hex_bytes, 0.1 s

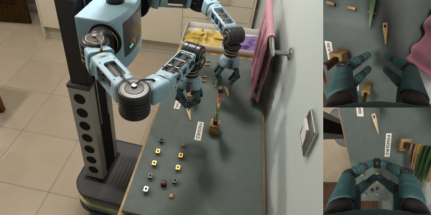R 114 793 932, 0 100 0, 98 0 -21, 10, tips 19 -13 131, 19 13 130, -19 5 128, -19 -6 128. L 298 851 1160, -1 100 1, 100 1 -5, 27, tips 19 22 131, 19 -21 131, -19 -21 131, -19 21 131. Base. Camera 976, 1 66 75, 100 -2 0

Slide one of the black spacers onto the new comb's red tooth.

89E8037528037FD7F6FFF8008008008008008008008008008008008008808588797F98007C0C33800800800800800800800800800800800800800800800
